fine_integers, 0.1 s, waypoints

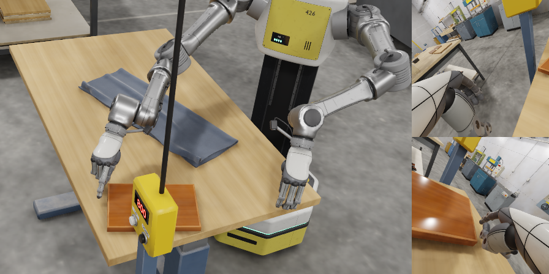R 915 -379 12, 21 0 -98, 98 -2 21, 0, tips 27 85 102, 31 119 131, 5 44 70, -11 41 63. L 849 129 109, 1 -8 -100, -97 -22 1, 45, tips 14 -20 134, 25 -81 135, 6 -81 136, -11 -82 131. Camera 2057 150 1143, -79 -17 -59, -30 95 13
91511,-37916,1188,21378,20866,2207,0,2725,8547,10176,3143,11901,13093,527,4362,7038,-1107,4096,6311,84925,12928,10895,24116,-19199,931,4513,1355,-2011,13428,2495,-8137,13528,648,-8149,13552,-1144,-8183,13131

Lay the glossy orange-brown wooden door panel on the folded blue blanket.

91302,-37569,-69,21326,20841,2168,0,2756,8560,10237,3147,11884,13099,551,4338,6995,-1122,4109,6338,84898,12957,10973,24056,-19264,961,4460,1381,-1986,13431,2492,-8143,13526,645,-8155,13548,-1169,-8152,13126
